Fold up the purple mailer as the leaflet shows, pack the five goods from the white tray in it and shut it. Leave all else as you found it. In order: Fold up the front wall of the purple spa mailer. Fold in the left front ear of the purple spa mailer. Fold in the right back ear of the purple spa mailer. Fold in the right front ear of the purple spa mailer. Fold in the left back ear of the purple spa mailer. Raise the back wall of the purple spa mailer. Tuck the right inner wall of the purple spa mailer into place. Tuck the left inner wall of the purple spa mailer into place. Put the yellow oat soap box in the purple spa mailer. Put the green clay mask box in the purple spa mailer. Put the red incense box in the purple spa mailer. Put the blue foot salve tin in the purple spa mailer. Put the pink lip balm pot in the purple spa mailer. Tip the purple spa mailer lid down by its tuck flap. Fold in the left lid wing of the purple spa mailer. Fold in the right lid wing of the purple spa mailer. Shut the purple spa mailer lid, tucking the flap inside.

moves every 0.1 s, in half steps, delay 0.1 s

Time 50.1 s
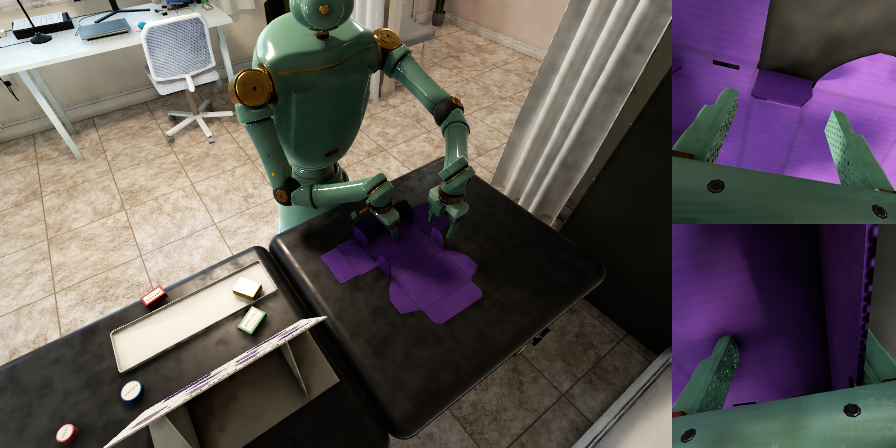C548 R538728447523597512446503584075e458693457 L575711432500600500553500415070e585654504

L502550498
L502552500
L500544502
L492526512
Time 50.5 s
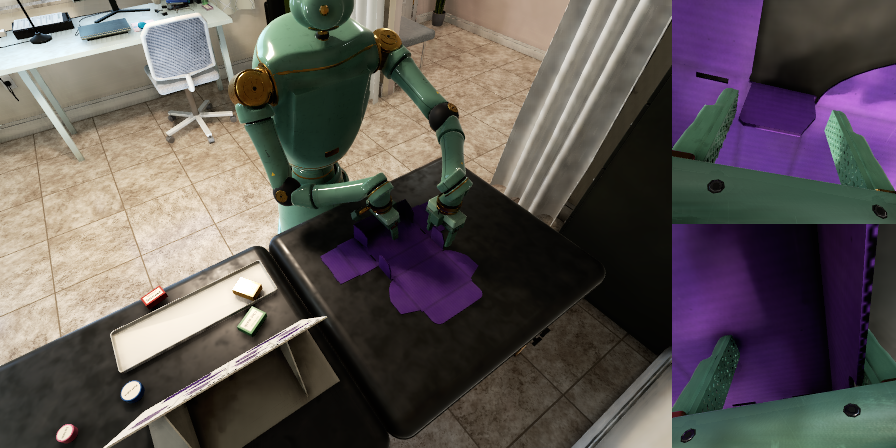C548 R538728447523597512446503584075e458693457 L575721431500600500553500415070e582658503

L488508519500500500500
L491494516
L490488512
L488484513
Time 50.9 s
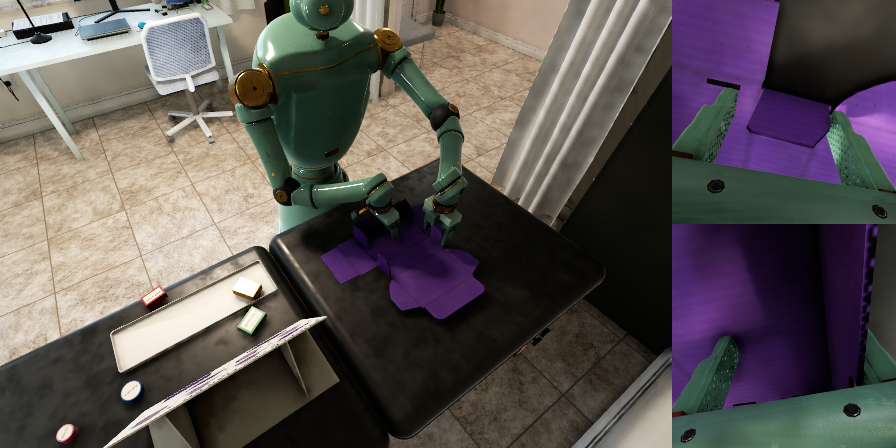C548 R538728447523597512446503584075e458693457 L573722434501600499553499415071e584660506

L487482515
L484480520
L480478523
L478480529
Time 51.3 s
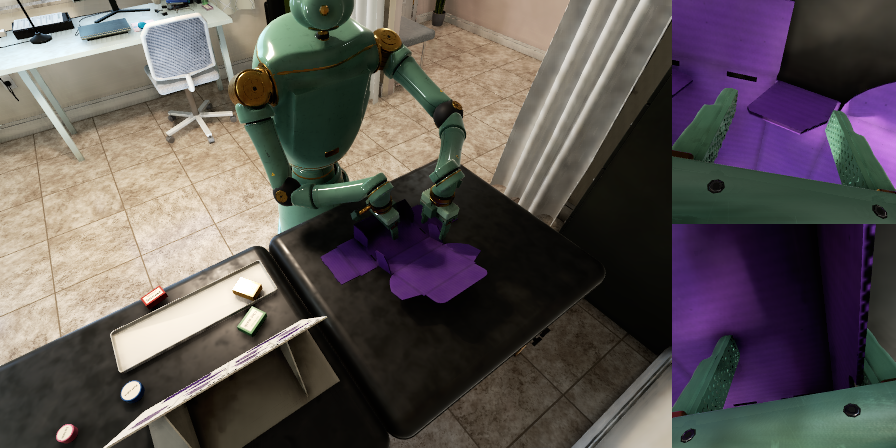C548 R538728447523597512446503584075e458693457 L571717437501600498553498415071e587659508

L473486534
L473494536
L475500538
L477506538
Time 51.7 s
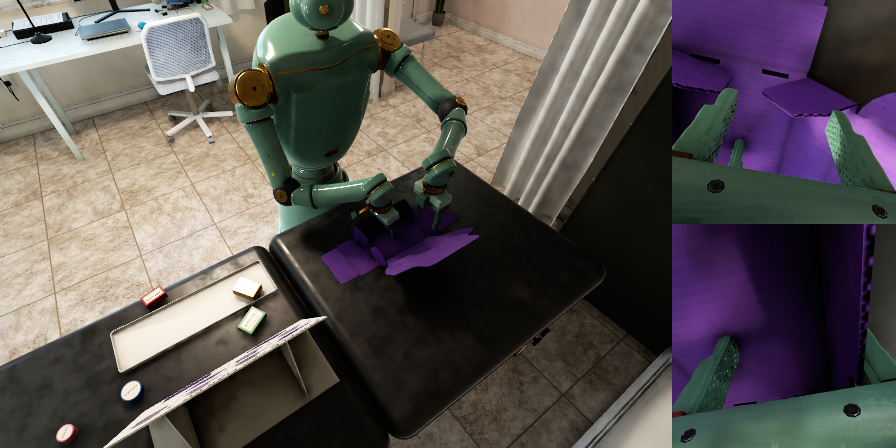C548 R538728447523597512446503584075e458693457 L566712444501600498553498415071e591658512

L477512538
L480516533
L485518528
L492520518
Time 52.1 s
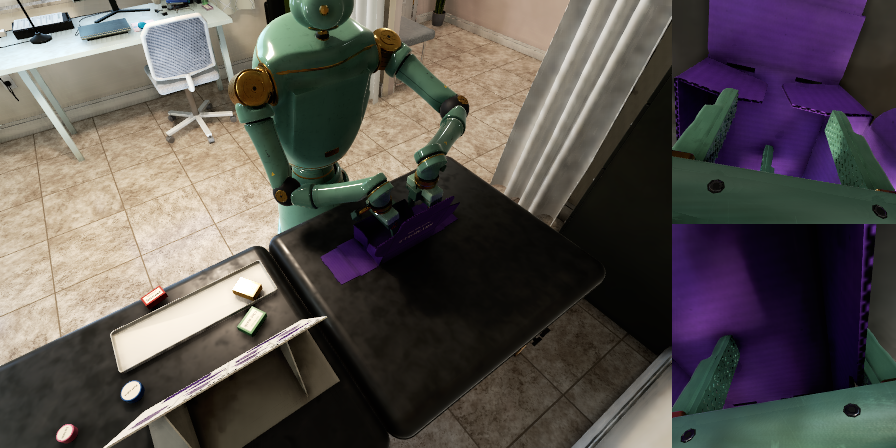C548 R538728447523597512446503584075e458693457 L561713451501600498553498415070e594659516

L498520509
L497522507
hold
hold
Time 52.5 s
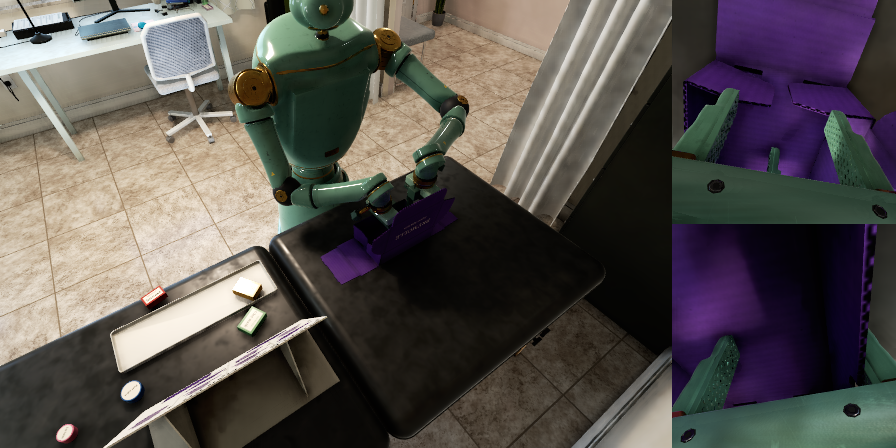C548 R538728447523597512446503584076e458693457 L561714452500600499553499415069e594660517

hold
L499518506504500501490
L499516506
hold
R498514502
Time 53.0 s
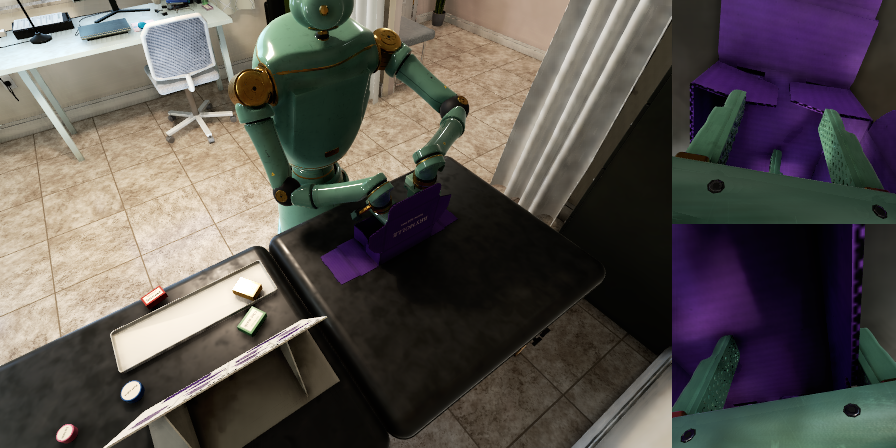C548 R538728447523597512446503584075e458693457 L561714452500600500553500415059e594660517

R495490507
R492460512
R495424507 L501512504500500500500
R492408500
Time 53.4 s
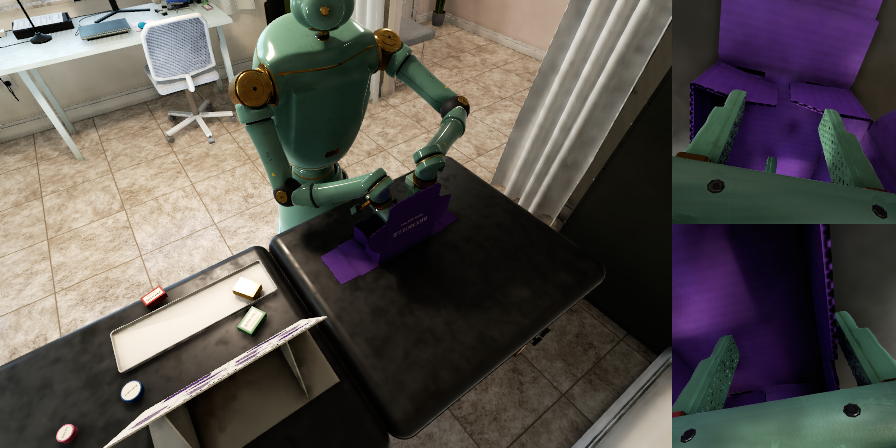C548 R537722449522597514446501584076e458693456 L561714452500600500553500415059e594660517

R469420480499500504500
R440438460497500507500e456452419
R416460440496500509500
R399478430496502511500e410450423
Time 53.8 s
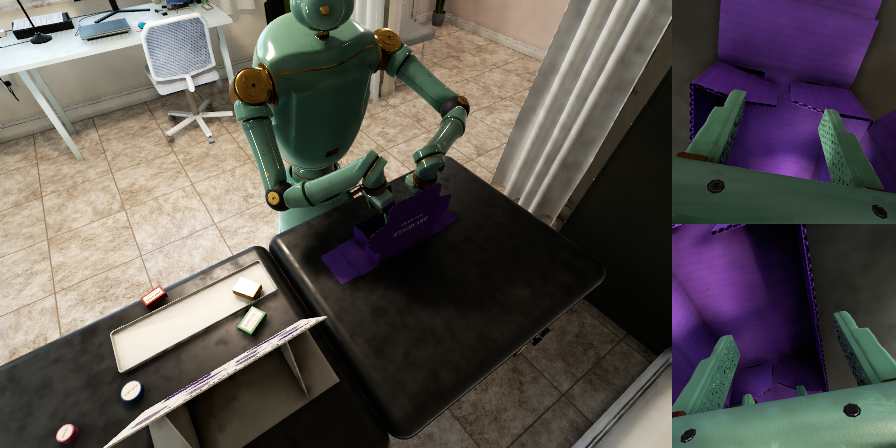C548 R529706443519597511446501584076e455685444 L561714452500600500553500415059e594660517

R397488428497516513500e405454440
R401492429497532513500e412460460
R420498440501550512500e428470477
R439506454502564510500e444478487
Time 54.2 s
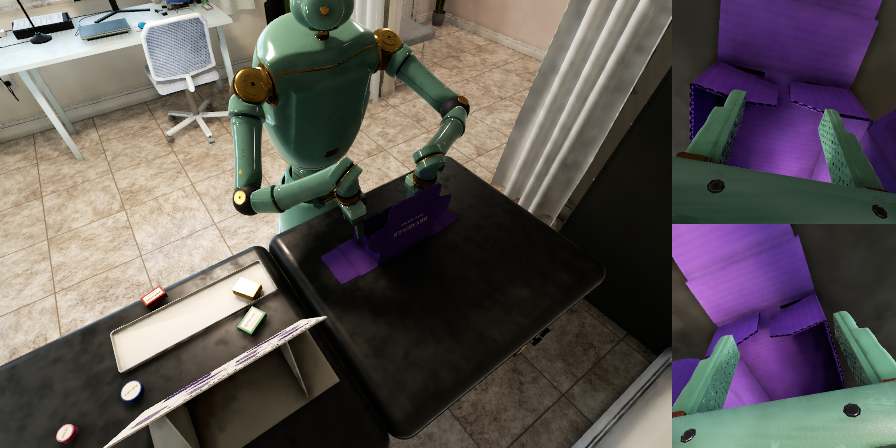C548 R507704427512599506462500592076e435676431 L561714452500600500553500415059e594660517

R448508460502570510500e453480492
R451508463502572508500e458480493
R456506465502570508500e462482494
R456508465502570508500e464482493
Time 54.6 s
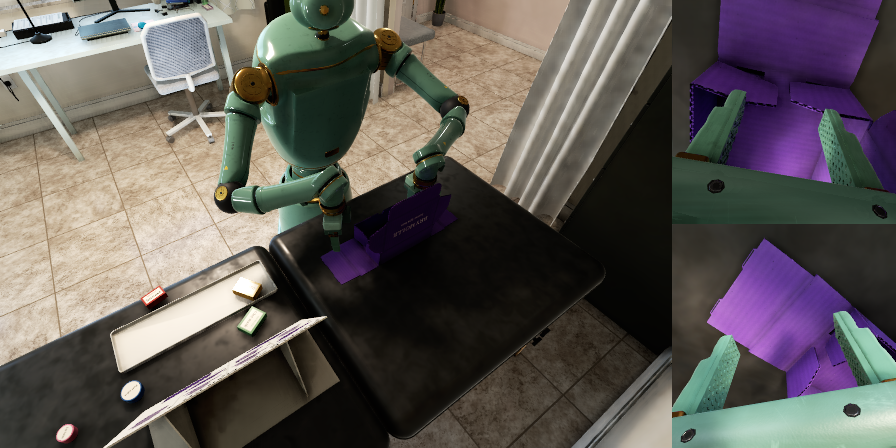C548 R496706418508600502515497599076e424671429 L561714452500600500553500415059e594660517

R454508465500570508500e464482495
R454510465500570508500
R457516462501568506500
R458528456501564506500
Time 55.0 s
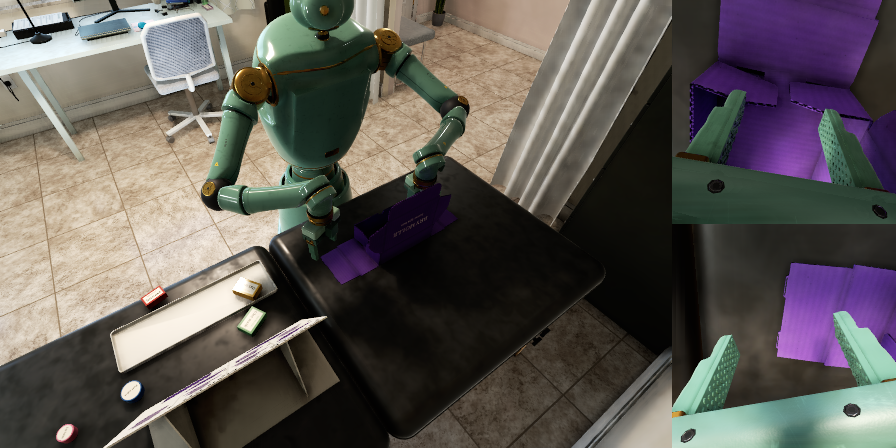C548 R486708410503600500564499577076e417667427 L561714452500600500553500415059e594660517

R465550450501544504500
R475566452500524502500
R489546470500510502500e507524515
Re506512507
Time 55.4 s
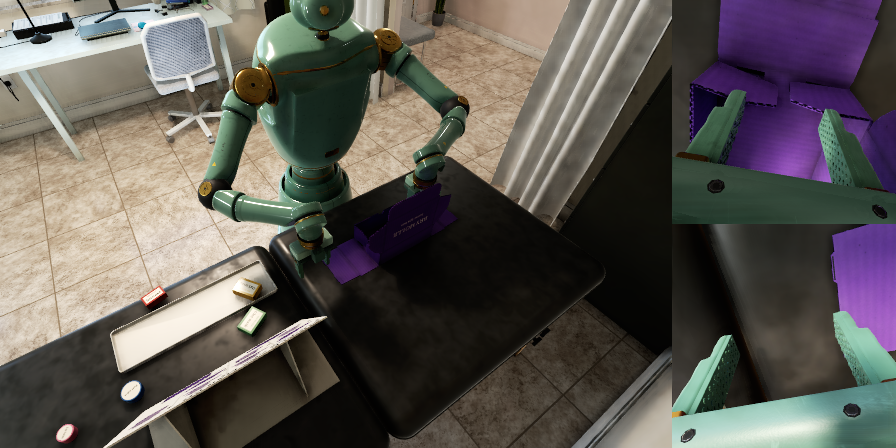C548 R479719400500600501584500554076e414669429 L561714452500600500553500415059e594660517

hold
hold
R500500500
hold
R502510502498500500485
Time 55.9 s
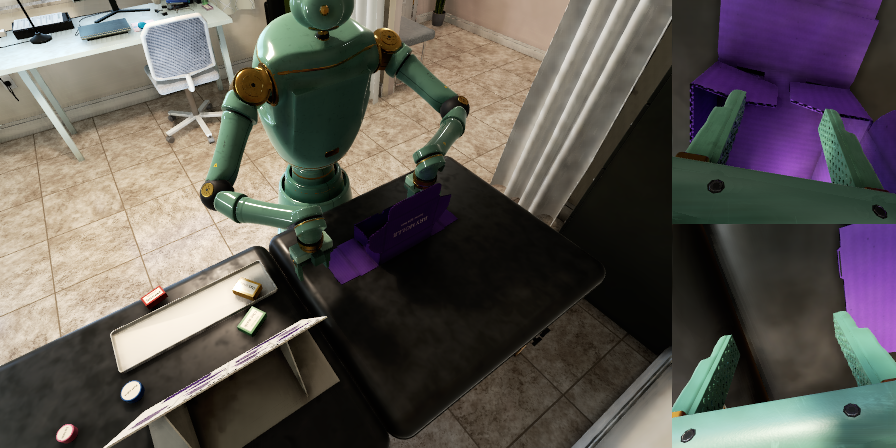C548 R479720399499600501584500554076e415670430 L561714452500600500553500415059e594660517

R507532505495500505500 L500516502
R507542505
R505538503498500502500
R502528500
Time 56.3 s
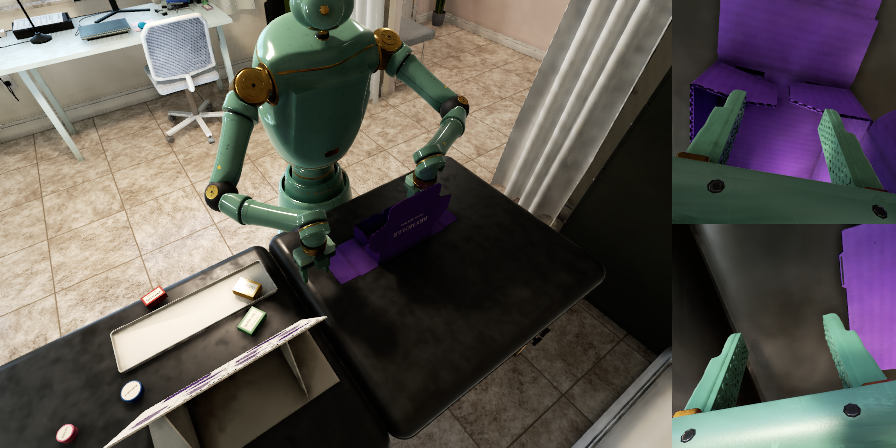C548 R481726400497600498584503554061e416673431 L561714452500600500553500415059e594660517

R500522500
R500514500
hold
hold
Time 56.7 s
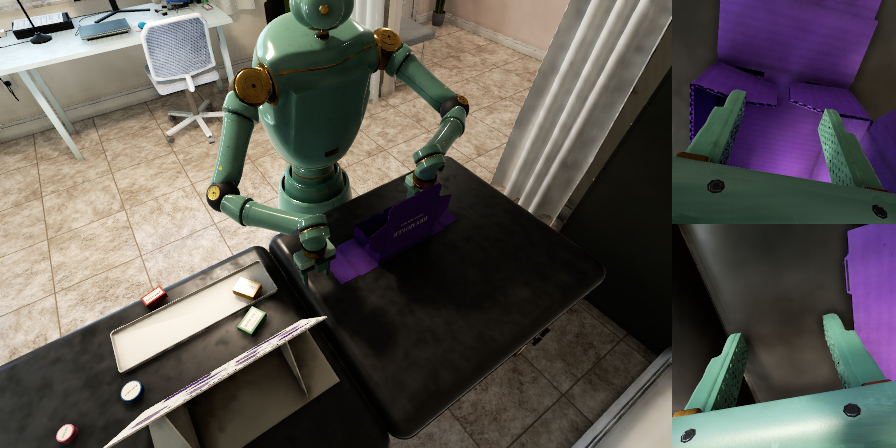C548 R481729400498600498584503554060e417674433 L561714452500600500553500415059e594660517

R508506507
R515504511
R519504514
R519502514
